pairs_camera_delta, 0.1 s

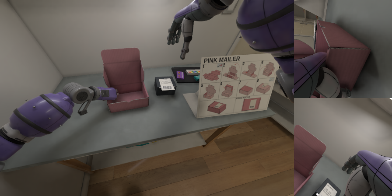R 105 -179 349, -5 57 82, -28 -80 54, 80, tips 15 -1 124, 21 94 125, 4 95 125, -12 95 122. L -218 -6 597, -24 4 97, -97 9 -24, 10, tips 16 -32 125, 22 -57 126, 5 -57 124, -13 -56 121. Base. Head -11 46. Camera 1231, 0 -70 -72

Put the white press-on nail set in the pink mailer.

R: position x=+0 y=+0 z=+0 thumb thumb_x=+0 thumb_y=+0 thumb_z=+0 index index_x=+0 index_y=+0 index_z=+0 middle middle_x=+0 middle_y=+0 middle_z=+0 ring ring_x=+0 ring_y=+0 ring_z=+0 | L: position x=+1 y=-4 z=-24 rotation rx=-3.5 ry=+4.7 rz=-5.2 grip=+19 thumb thumb_x=-1 thumb_y=+10 thumb_z=-1 index index_x=-1 index_y=-13 index_z=-1 middle middle_x=+0 middle_y=-12 middle_z=+1 ring ring_x=+0 ring_y=-14 ring_z=+0 | base forward=+0 left=+0 turn_left=+0.0
